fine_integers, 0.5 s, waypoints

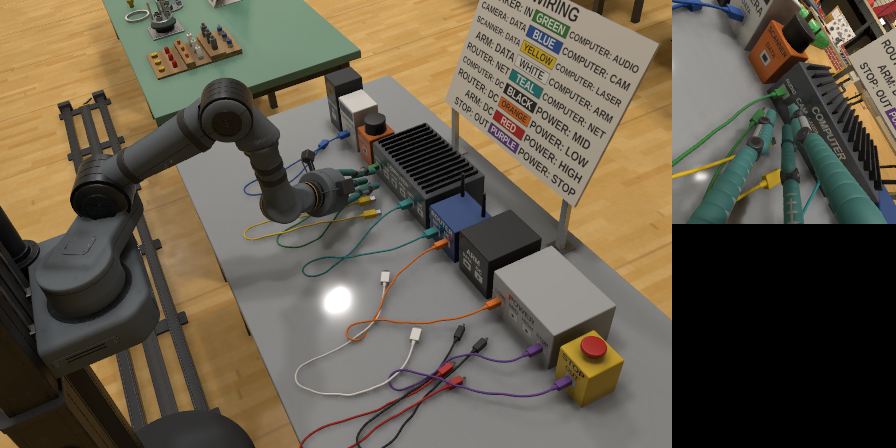R 692 147 49, 82 38 -42, 38 18 91, 25. Base. Camera 241 -908 963, 23 70 -67, 90 -42 -12
69247,14748,4884,12128,18964,12123,2471,0,0,0

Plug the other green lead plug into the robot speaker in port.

67965,16225,3780,12121,18937,12108,2470,2,-12,0
